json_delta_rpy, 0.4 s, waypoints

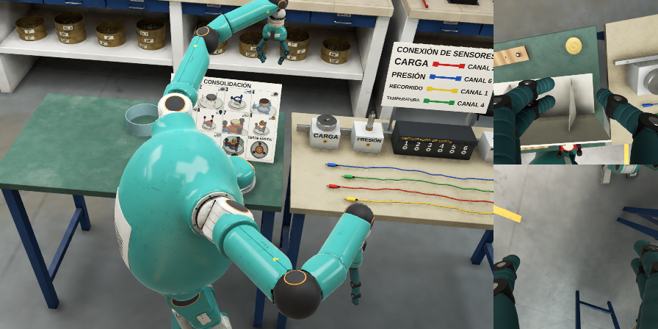R 300 -385 160, -1 0 -100, 0 100 0, 126, tips 0 -75 146, 12 74 147, -12 74 147. L 493 514 300, -1 1 -100, 78 -63 -2, 48, tips 0 33 146, 12 -32 146, -12 -32 146. Base. Camera -281 -1012 1260, 31 68 -66, 92 -38 4

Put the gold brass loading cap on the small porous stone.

{"right": {"position": {"x": -3.3, "y": 2.2, "z": 1.8}, "rotation": {"roll": -0.2, "pitch": -0.2, "yaw": 0.0}, "index": {"index_x": 0.0, "index_y": -0.1, "index_z": 0.0}, "middle": {"middle_x": 0.0, "middle_y": -0.1, "middle_z": 0.0}}, "left": {"position": {"x": -3.7, "y": 2.6, "z": 0.4}, "rotation": {"roll": -0.2, "pitch": -0.3, "yaw": 0.0}, "thumb": {"thumb_x": 0.0, "thumb_y": 0.0, "thumb_z": -0.8}, "index": {"index_x": 0.0, "index_y": -0.2, "index_z": 0.0}, "middle": {"middle_x": 0.0, "middle_y": -0.1, "middle_z": 0.0}}, "base": {"forward": -2.8, "left": 1.6, "turn_left": 0.0}}
